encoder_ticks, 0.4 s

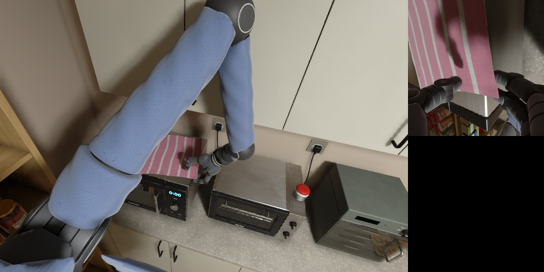R joints 27 137 -139 124 45 20 -106, -42 -743 1170, 60 -9 -80, -79 12 -61, 45, tips 0 -34 177, 15 34 178, -15 34 178. Torso joints 931. Camera -224 -112 1968, 17 -74 -65, -96 -27 7
2360,3605,467,3456,2561,2277,846,45,0,-34,177,15,34,178,-15,34,178,931

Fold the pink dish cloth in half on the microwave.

2334,3621,475,3489,2577,2228,903,32,0,-28,176,15,27,178,-15,27,178,932
